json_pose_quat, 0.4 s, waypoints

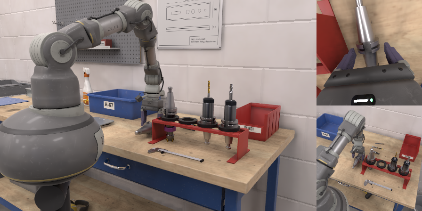R 382 382 42, -5 -5 -100, -73 68 0, 84. Camera 213 -920 397, 15 97 -20, 99 -15 0
{"arm": {"position": [0.382, 0.382, 0.042], "rotation": [0.034, 0.397, -0.917, 0.014], "gripper": 0.084}}

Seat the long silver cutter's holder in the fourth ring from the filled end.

{"arm": {"position": [0.382, 0.381, 0.032], "rotation": [0.032, 0.398, -0.917, 0.014], "gripper": 0.044}}
